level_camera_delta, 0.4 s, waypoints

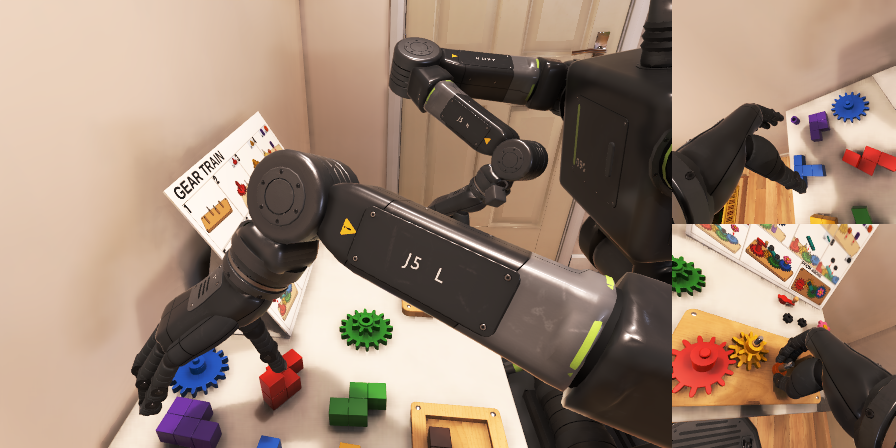R 195 444 651, -1 100 -1, -88 0 47, 15, tips 15 33 124, 23 63 125, 6 63 125, -10 43 56, -22 42 51. L -134 331 274, 0 100 0, 99 0 16, 96, tips 15 12 123, 21 -106 124, 4 -106 125, -13 -107 122, -28 -104 102. Base. Camera 1235, -2 50 86, 100 4 0

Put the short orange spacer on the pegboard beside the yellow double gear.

R500511500500500500487t500499500i500501500m500501500r499500500l500500500 L500500500 B500500500
